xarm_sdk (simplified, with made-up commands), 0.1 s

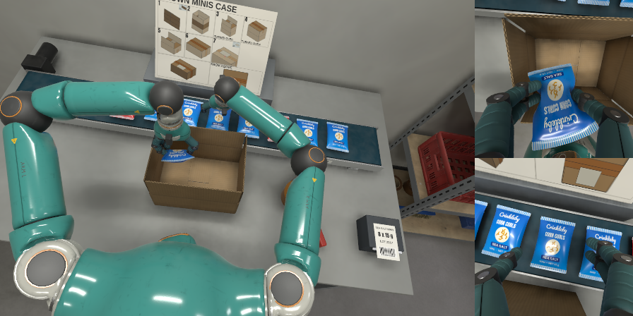R 662 -34 929, 40 7 -92, 24 -97 3, 99, tips 0 -59 146, 12 58 147, -12 58 147. L 420 71 1027, 0 0 -100, 0 -100 0, 47, tips 0 36 146, 12 -27 147, -12 -28 147. Base. Camera 43 -62 1745, 47 -6 -88, 10 -99 11
right.set_servo_cartesian([661.6, -34.1, 929.4, 178.2, -23.7, 14.5])
right.set_gripper_position(670)
right.move_thumb(0.0, -58.7, 145.7)
right.move_index(11.5, 57.6, 146.7)
right.move_middle(-11.5, 58.0, 146.9)
left.set_servo_cartesian([419.7, 70.5, 1026.5, 179.8, -0.3, -0.2])
left.set_gripper_position(315)
left.move_thumb(0.0, 36.4, 145.6)
left.move_index(11.5, -27.1, 146.8)
left.move_middle(-11.5, -27.7, 146.6)
base.move(0.0, 0.0, 0.0)

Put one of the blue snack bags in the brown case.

right.set_servo_cartesian([664.5, -32.6, 902.7, 178.2, -23.6, 14.5])
right.set_gripper_position(671)
right.move_thumb(0.0, -58.9, 145.7)
right.move_index(11.5, 57.6, 146.5)
right.move_middle(-11.5, 58.3, 146.9)
left.set_servo_cartesian([419.8, 70.8, 963.6, 180.0, -0.1, -0.2])
left.set_gripper_position(300)
left.move_thumb(0.0, 35.2, 145.4)
left.move_index(11.5, -26.9, 146.4)
left.move_middle(-11.5, -25.6, 146.1)
base.move(-0.1, 0.0, 0.0)
